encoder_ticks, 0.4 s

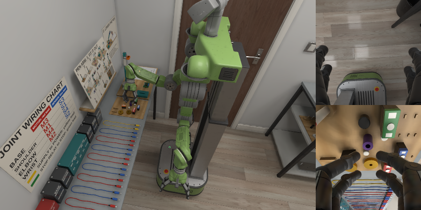R joints 2 2 26 81 150 139 -47, 501 -116 58, 0 37 -93, -100 1 0, 25, tips 18 -20 147, 18 21 147, -18 21 147, -18 -21 147. L joints 90 -29 13 124 148 105 -128, 88 490 22, 3 34 -94, 100 -9 0, 126, tips 18 74 147, 18 -74 147, -18 -74 147, -18 74 147. Torso joints 707. Base. Camera 157 902 1082, 8 -70 -71, -99 -16 4
2068,2075,2349,2967,3754,3631,1514,25,18,-20,147,18,21,147,-18,21,147,-18,-21,147,3071,1715,2190,3456,3737,3243,592,126,18,74,147,18,-74,147,-18,-74,147,-18,74,147,707,0,0,2048

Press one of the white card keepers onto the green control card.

2068,2083,2315,2957,3793,3570,1542,25,18,-21,147,18,20,147,-18,21,146,-18,-20,147,3070,1715,2190,3456,3736,3243,592,126,18,74,147,18,-74,147,-18,-74,147,-18,74,147,707,0,0,2048
